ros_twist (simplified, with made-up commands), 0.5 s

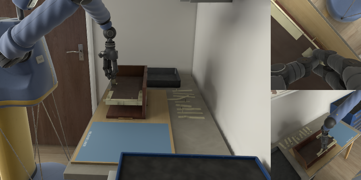R 567 12 199, 1 0 -100, -69 72 0, 0, tips 0 -6 175, 15 2 177, -15 3 177. Base. Camera 815 -1462 649, -6 94 -34, 100 7 0

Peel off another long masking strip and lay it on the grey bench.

twist: {linear: {x: -0.001, y: 0.033, z: 0.104}, angular: {x: 0.00, y: 0.00, z: 0.00}}
gripper: {position: 0.000}
thumb: {thumb_x: 0.000, thumb_y: 0.000, thumb_z: 0.000}
index: {index_x: 0.000, index_y: 0.000, index_z: 0.000}
middle: {middle_x: 0.000, middle_y: 0.000, middle_z: 0.000}
cmd_vel: {linear: {x: 0.000, y: 0.000}, angular: {z: 0.000}}
